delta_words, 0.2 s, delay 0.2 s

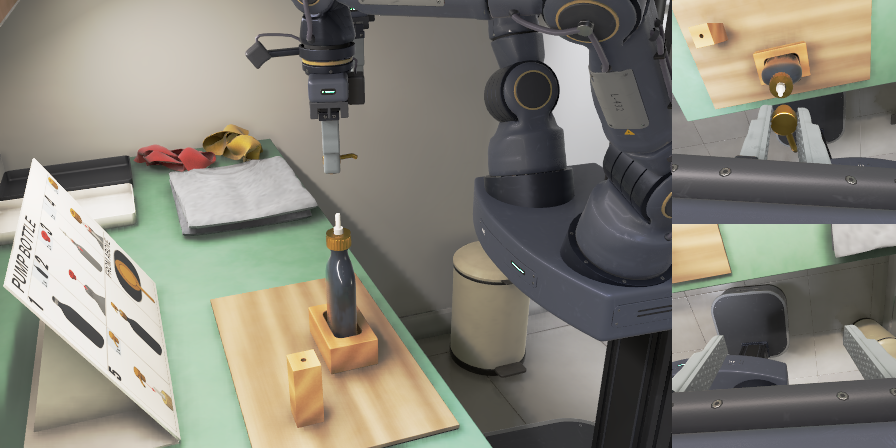R 12 287 1239, 0 100 0, -22 0 98, 110. L -17 325 879, 0 100 0, -1 0 100, 22. Base. Camera 633, -2 43 90, 100 4 0

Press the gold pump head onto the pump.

R right 0 tipaway 0 L right 8 down 38 near 5 cw 10 close 11 B500500500
